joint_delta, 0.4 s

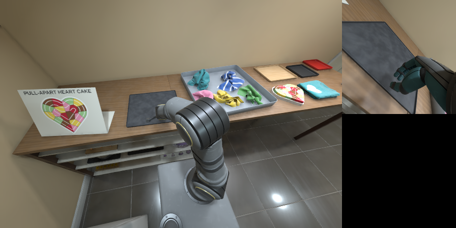R joints -50 14 -28 127 -64 10 86, 462 139 81, 3 0 -100, 100 0 3, 14, tips 13 26 104, 18 53 105, 4 53 105. Torso joints 564. Base. Head -10 52. Camera 14 146 679, 61 -11 -79, -17 -98 0

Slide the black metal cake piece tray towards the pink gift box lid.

R276632253505340370753499t500500500i500500500 B500500500
